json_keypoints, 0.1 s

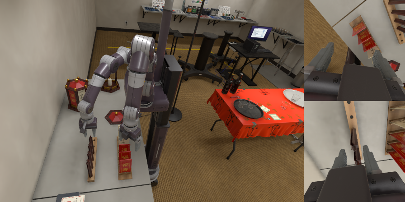R 375 238 231, 0 1 -100, -100 0 0, 40. L 153 420 361, 0 0 -100, 71 -71 0, 94. Base. Camera 232 961 1105, -22 -74 -63, -97 18 13
{"right": {"points": [375.0, 237.2, 351.3, 404.9, 238.0, 231.2, 344.4, 238.0, 231.4]}, "left": {"points": [153.2, 419.3, 481.0, 193.5, 379.4, 360.8, 113.1, 460.2, 361.1]}, "base": [0.0, 0.0, 0.000]}

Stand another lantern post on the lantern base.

{"right": {"points": [375.5, 237.5, 328.3, 405.3, 238.0, 208.2, 344.8, 238.5, 208.4]}, "left": {"points": [153.4, 419.4, 480.9, 193.7, 379.4, 360.7, 113.3, 460.3, 361.0]}}
